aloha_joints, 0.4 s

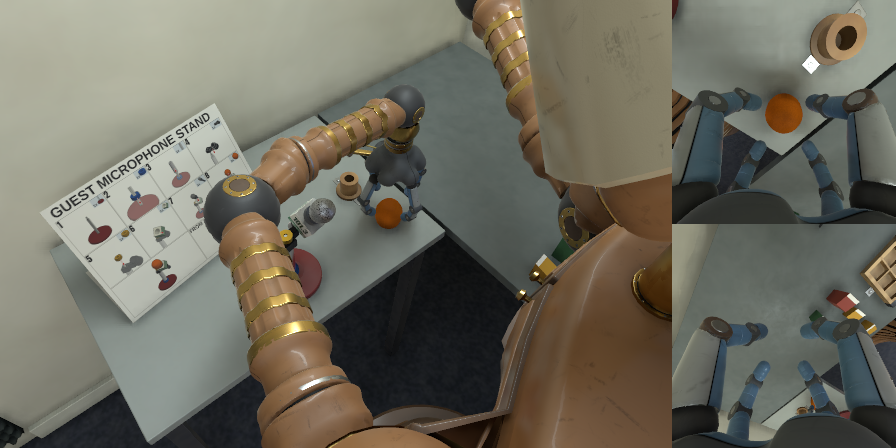R joints 30 100 87 117 80 88 -39, 120 -760 268, 0 0 -100, 31 95 0, 70, tips 0 -45 179, 45 0 179, 0 45 179, -45 0 179. L joints -21 84 -97 74 -94 82 80, 492 -368 81, 0 0 -100, 97 -25 0, 90, tips 0 55 179, 55 0 179, 0 -55 179, -55 0 179. Torso joints 305. Camera 103 276 973, 39 -45 -80, -75 -66 0
[-0.360, 1.461, -1.689, 1.283, -1.644, 1.423, 1.397, 0.46, 0.000, 0.055, 0.179, 0.055, 0.000, 0.179, 0.000, -0.055, 0.179, -0.055, 0.000, 0.179, 0.527, 1.744, 1.524, 2.041, 1.399, 1.537, -0.685, 0.36, 0.000, -0.045, 0.179, 0.045, 0.000, 0.179, 0.000, 0.045, 0.179, -0.045, 0.000, 0.179, 0.305]

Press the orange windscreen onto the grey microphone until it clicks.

[-0.369, 1.420, -1.717, 1.257, -1.675, 1.379, 1.390, 0.46, 0.000, 0.054, 0.178, 0.055, 0.000, 0.178, 0.000, -0.055, 0.179, -0.055, 0.000, 0.178, 0.528, 1.745, 1.524, 2.041, 1.399, 1.537, -0.686, 0.36, 0.000, -0.045, 0.179, 0.044, 0.000, 0.179, 0.000, 0.045, 0.179, -0.045, 0.000, 0.179, 0.305]
